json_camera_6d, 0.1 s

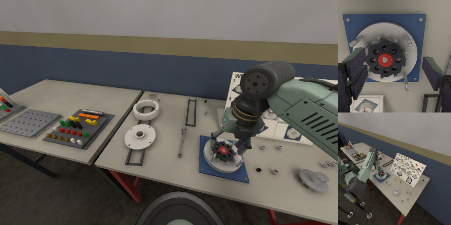R 200 115 401, 0 74 67, -98 -14 17, 78. Base. Head 12 42. Camera 488, 0 -74 -67
{"arm": {"position": [0.200, 0.115, 0.401], "rotation": [-0.219, 0.655, -0.723, -0.976, -0.145, 0.165], "gripper": 0.078}, "base": [0.000, 0.000, 0.000], "head": [0.210, 0.735]}

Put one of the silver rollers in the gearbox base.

{"arm": {"position": [0.230, 0.106, 0.403], "rotation": [-0.304, 0.640, -0.706, -0.953, -0.201, 0.228], "gripper": 0.038}, "base": [0.000, 0.000, 0.000], "head": [0.212, 0.735]}
